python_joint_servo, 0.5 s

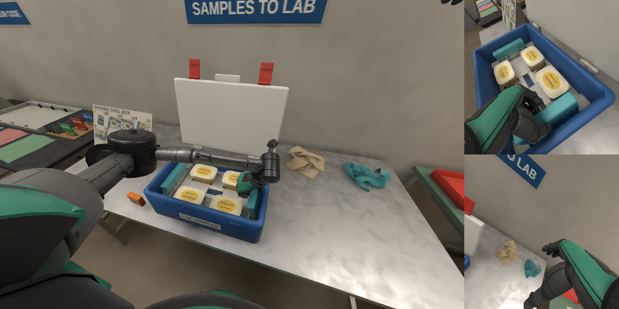R joints 123 31 -72 60 -101 100 -153, 547 -211 1485, 0 0 -100, 100 0 0, 96, tips 15 -12 123, 21 106 124, 4 106 125, -13 107 122, -28 104 102. L joints 72 30 -93 103 50 -98 167, 459 78 962, 28 -29 -92, -9 -96 28, 25, tips 15 -26 124, 21 -67 125, 3 -66 125, -12 -64 121, -27 -63 109. Torso joints 384. Base. Head 20 40. Camera 88 29 1451, 71 26 -65, 34 -94 -1
right.servo_j([2.143, 0.549, -1.263, 1.055, -1.767, 1.754, -2.663])
right.gripper.move(0.096)
right.move_thumb(0.015, -0.012, 0.123)
right.move_index(0.021, 0.106, 0.124)
right.move_middle(0.004, 0.106, 0.125)
right.move_ring(-0.013, 0.107, 0.122)
right.move_little(-0.028, 0.104, 0.102)
left.servo_j([1.258, 0.516, -1.618, 1.789, 0.875, -1.702, 2.921])
left.gripper.move(0.025)
left.move_thumb(0.015, -0.026, 0.124)
left.move_index(0.021, -0.067, 0.125)
left.move_middle(0.003, -0.066, 0.125)
left.move_ring(-0.012, -0.064, 0.121)
left.move_little(-0.027, -0.063, 0.109)
torso.move(0.384)
base.move(0.000, 0.000, 0.000)
head.move(0.351, 0.697)

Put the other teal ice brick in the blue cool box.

right.servo_j([2.144, 0.551, -1.263, 1.059, -1.766, 1.754, -2.662])
left.servo_j([1.264, 0.525, -1.610, 1.808, 0.882, -1.713, 2.919])
left.gripper.move(0.010)
left.move_thumb(0.015, -0.057, 0.113)
left.move_index(0.020, -0.050, 0.120)
left.move_middle(0.004, -0.055, 0.121)
left.move_ring(-0.012, -0.061, 0.120)
